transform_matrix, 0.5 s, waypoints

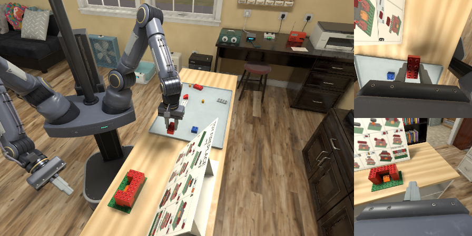R 578 -46 127, 61 59 -53, 69 -72 0, 0. L 363 383 120, 0 0 -100, -52 -85 0, 31. Base. Camera 1012 210 765, -72 22 -66, 29 96 0
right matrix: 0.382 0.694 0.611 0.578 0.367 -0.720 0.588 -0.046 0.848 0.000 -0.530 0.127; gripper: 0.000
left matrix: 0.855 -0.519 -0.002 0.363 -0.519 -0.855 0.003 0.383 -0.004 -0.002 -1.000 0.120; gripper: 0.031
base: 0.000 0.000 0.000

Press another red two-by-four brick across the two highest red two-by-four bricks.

right matrix: 0.382 0.694 0.611 0.578 0.367 -0.720 0.589 -0.046 0.848 -0.001 -0.529 0.127; gripper: 0.001
left matrix: 0.829 -0.559 -0.003 0.504 -0.559 -0.829 0.000 0.239 -0.003 0.001 -1.000 0.130; gripper: 0.001
